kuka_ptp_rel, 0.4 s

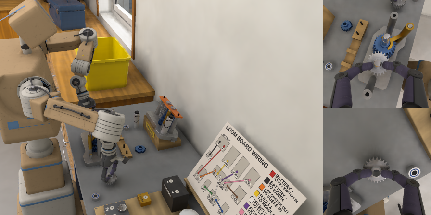R joints 92 50 -123 125 -63 -17 -66, 272 -316 893, 0 0 -100, -68 -73 0, 18, tips 0 -19 130, 0 15 130. L joints 98 4 -114 126 -47 -31 -137, 270 -17 973, 20 -45 -87, -93 -36 -3, 19, tips 0 20 131, 0 -16 131. Torso joints 589. Base. Camera 42 -1302 1865, 36 78 -51, 92 -38 7

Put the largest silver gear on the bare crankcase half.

R: PTP_REL {A1 0.99, A2 0.30, A3 0.42, A4 0.91, A5 -0.94, A6 0.77, A7 0.75}
R: GRIP(3.2)
L: PTP_REL {A1 0.04, A2 0.19, A3 -0.01, A4 0.11, A5 0.04, A6 0.03, A7 -0.10}
L: GRIP(4.1)
